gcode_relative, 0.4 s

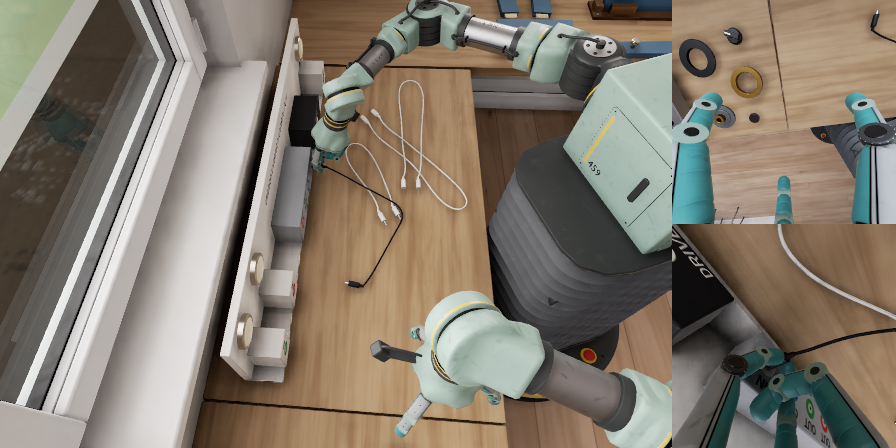R 574 -385 772, 25 -5 -97, -7 100 -7, 13, tips 0 -9 144, -18 -10 95, -10 11 150. L 561 242 991, 0 0 -100, 0 -100 0, 142, tips 0 82 147, 71 -41 147, -71 -41 147. Base. Camera 715 337 1690, -11 -50 -86, -96 29 -4

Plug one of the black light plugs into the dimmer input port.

T1 G91 G1 X0.0 Y0.0 Z0.0 A0.0 B0.0 C0.0 S22.0
T1 M100 (thumb) 0.0 -19.7 4.8
T1 M100 (middle) -14.1 14.9 5.8
